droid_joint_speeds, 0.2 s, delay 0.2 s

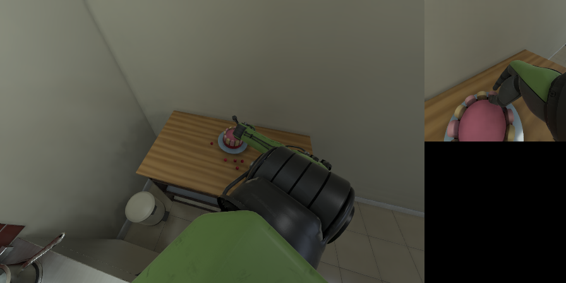R joints -10 45 84 -70 135, 385 -585 989, 47 -17 -87, -41 -91 -4, 6, tips 15 32 125, 15 63 125, 7 44 74, -10 40 66. Torso joints 944. Base. Camera 103 -50 1689, 42 -39 -82, -68 -73 0

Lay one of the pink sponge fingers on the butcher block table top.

[0.04, -0.01, -0.07, 0.05, -0.03, 1.00, -0.002, -0.006, 0.000, -0.003, 0.001, 0.001, 0.000, 0.000, 0.000, 0.000, 0.000, 0.000, 0.000, 0.000, 0.000, 0.00]
